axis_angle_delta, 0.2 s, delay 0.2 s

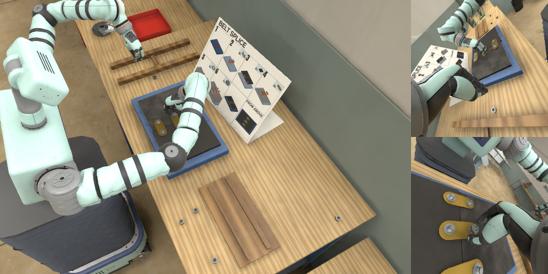R 518 16 913, 0 0 -100, -77 64 0, 19, tips 13 18 104, 13 62 106, 5 37 62. L 470 271 1004, -1 1 -100, -42 91 1, 0, tips 11 -40 102, 18 -37 104, 3 -41 105. Base. Camera 290 -717 1887, 25 50 -83, 90 -44 0

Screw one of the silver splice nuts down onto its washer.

right gripper: 0.8; thumb: 0.0 0.7 0.0; index: 0.0 -1.0 0.0; middle: 0.0 0.0 -0.1
left position: 0.0 0.0 0.0; thumb: 0.4 -0.7 -0.3; index: -0.1 0.4 -0.2; middle: 0.1 0.4 -0.2
